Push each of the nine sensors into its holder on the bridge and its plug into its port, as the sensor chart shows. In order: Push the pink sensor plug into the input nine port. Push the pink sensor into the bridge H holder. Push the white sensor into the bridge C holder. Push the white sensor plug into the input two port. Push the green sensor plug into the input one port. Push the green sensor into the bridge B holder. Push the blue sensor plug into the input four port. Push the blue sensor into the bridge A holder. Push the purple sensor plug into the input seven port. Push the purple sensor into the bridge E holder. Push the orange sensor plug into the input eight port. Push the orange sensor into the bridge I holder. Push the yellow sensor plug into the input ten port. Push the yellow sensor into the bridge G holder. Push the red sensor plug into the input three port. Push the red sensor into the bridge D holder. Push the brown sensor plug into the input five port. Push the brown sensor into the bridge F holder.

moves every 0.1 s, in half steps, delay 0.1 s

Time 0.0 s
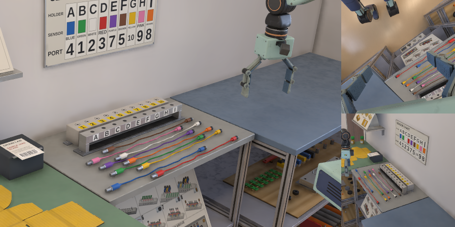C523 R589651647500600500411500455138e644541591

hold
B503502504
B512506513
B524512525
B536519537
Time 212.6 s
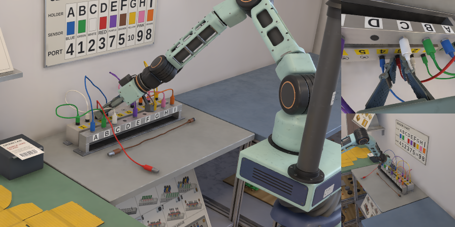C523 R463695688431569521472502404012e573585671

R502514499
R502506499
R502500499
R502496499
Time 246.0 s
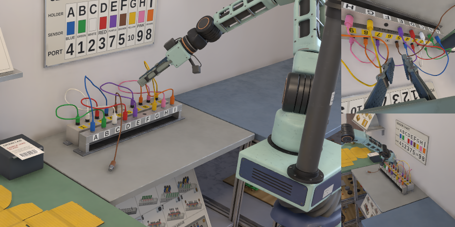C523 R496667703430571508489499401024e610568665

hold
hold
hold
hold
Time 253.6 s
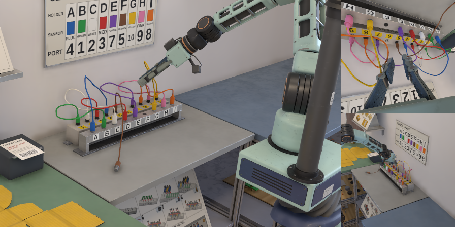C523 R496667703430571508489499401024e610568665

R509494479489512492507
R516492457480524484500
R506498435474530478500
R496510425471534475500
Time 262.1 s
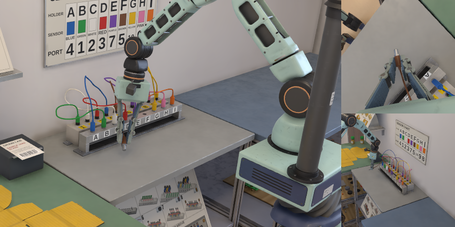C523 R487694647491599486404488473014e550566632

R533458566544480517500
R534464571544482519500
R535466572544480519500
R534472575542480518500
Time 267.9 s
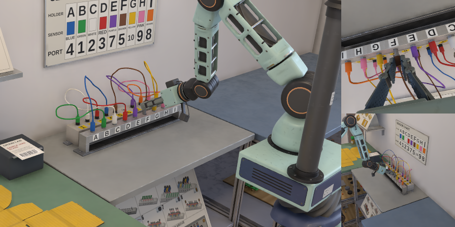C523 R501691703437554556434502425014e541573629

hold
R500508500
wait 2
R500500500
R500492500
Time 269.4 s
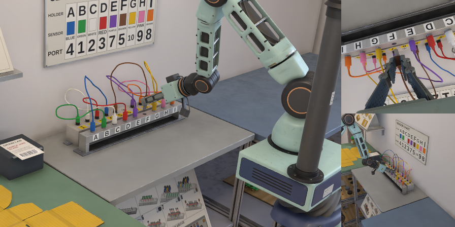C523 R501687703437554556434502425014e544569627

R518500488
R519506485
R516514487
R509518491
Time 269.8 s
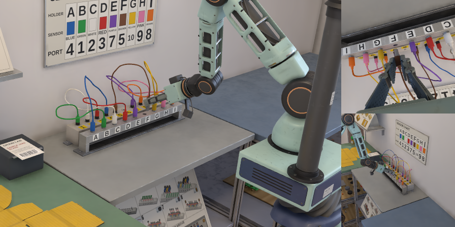C523 R504687701437554556434502425014e544569627

R502516499
R494512506
R486506512
R481502515
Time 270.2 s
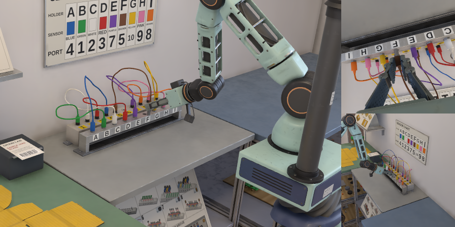C523 R504691701437554556434502425014e542572628

R481500515
R486500512
R492500507
R498500501
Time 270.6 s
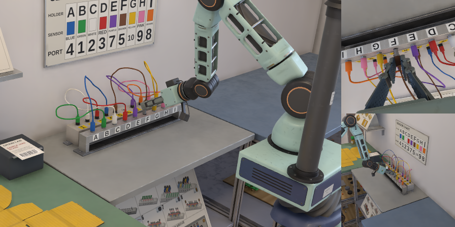C523 R501691704437554556434502425014e541572629

R504500495
R504502495
R502504499
R500508500
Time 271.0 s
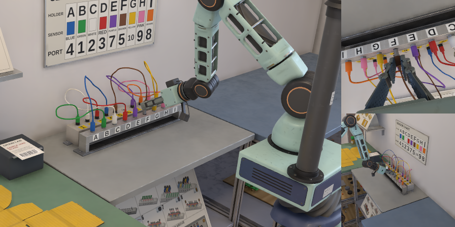C523 R501691703437554556434502425014e541573629

R500508500
hold
hold
hold
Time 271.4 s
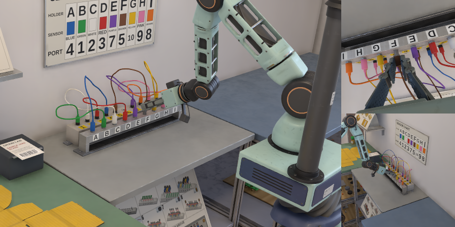C523 R502692703437554556434502425014e541573629

hold
R499510503
R499514503
R499520503
R497524504
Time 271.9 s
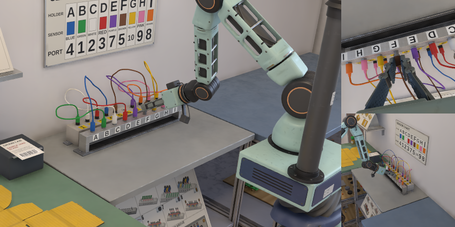C523 R502693703437554556434502425014e540575630

R499520503
R499526503
R498532501
R498538501
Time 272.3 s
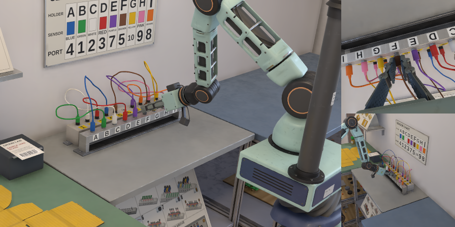C523 R502694703436551557434502425014e539576630

R498538501495500496500
hold
R499522503e496506497
R500506500
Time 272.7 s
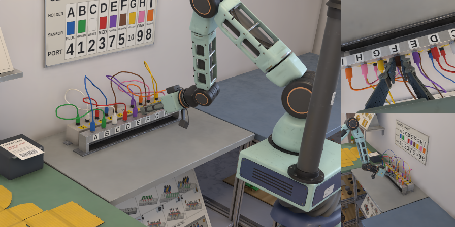C523 R501695703436551557434501425014e538578631

R500500500
R500494500
hold
hold
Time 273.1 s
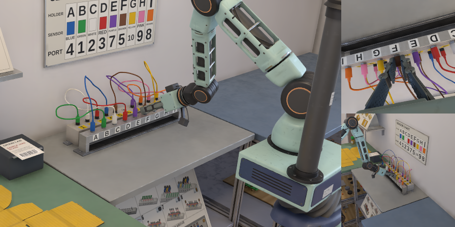C523 R501695703437554556434501425014e539576630

R502494499
hold
hold
R502498499
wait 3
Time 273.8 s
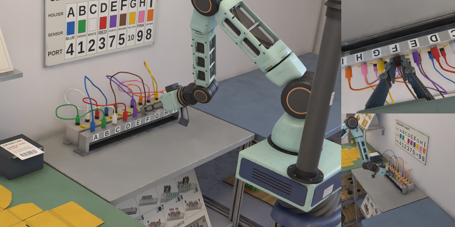C523 R501695703437554556434501425014e539576630

R500500500
hold
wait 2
R500500500500500500511
hold
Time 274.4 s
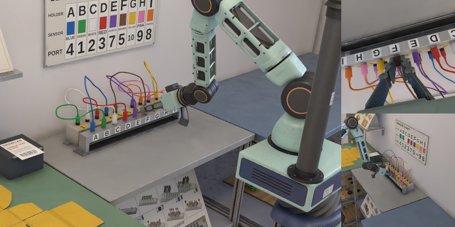C523 R501695703437554556434501425016e539576630

hold
hold
R504498498
R510490493
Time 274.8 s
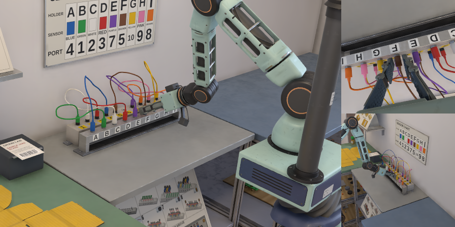C523 R501695703437554556434501425025e539576630

R517482484
R527474474
R537470467
R536470469
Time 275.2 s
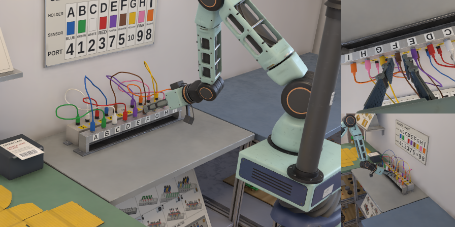C523 R507689698437554556434501425025e543570627

R526476477
R514488488
hold
hold
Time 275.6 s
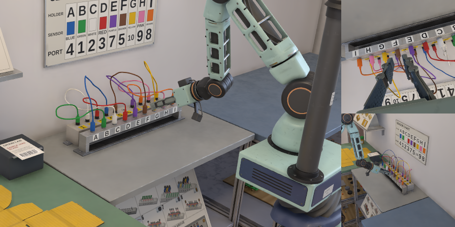C523 R511686695437554556434501425026e546566625

R504498498
R517484484499500498500
R529464469499500498519
R533446460497500499500
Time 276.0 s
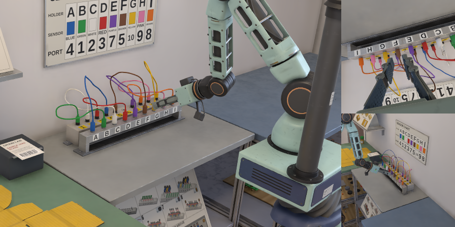C523 R513684693437554556434502425025e548564624

R522458470497500499500
R509482488
R500500500499500498500
hold
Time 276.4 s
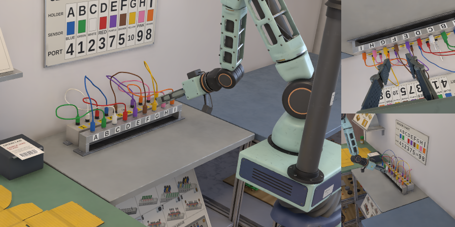C523 R517677687438556555434501425044e558555619

hold
hold
hold
R503474496496500497519
R509446491492500493538
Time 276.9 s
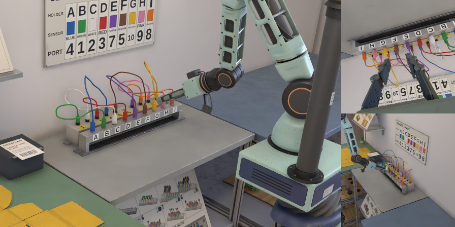C523 R517677687438556555434501425045e561553618

R518424483490500490500
R524416480490500490540
R524412478490500490532
R523418476489500488500
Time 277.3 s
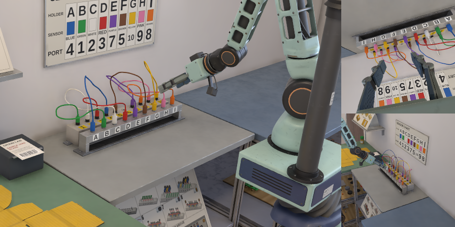C523 R521660684442564551434500425085e593541607

R518436479490500490500
R513458486492500493500
R505480493
hold
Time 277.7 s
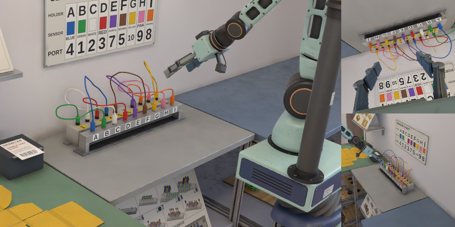C523 R525648680447571547434500425097e609540603

R498500501
hold
hold
hold
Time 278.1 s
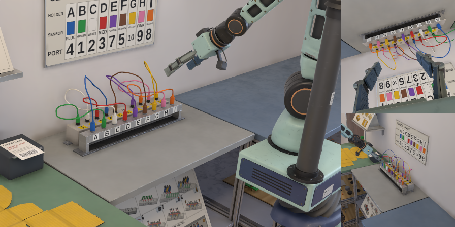C523 R525647680447571546434500425097e611540603

hold
hold
hold
hold
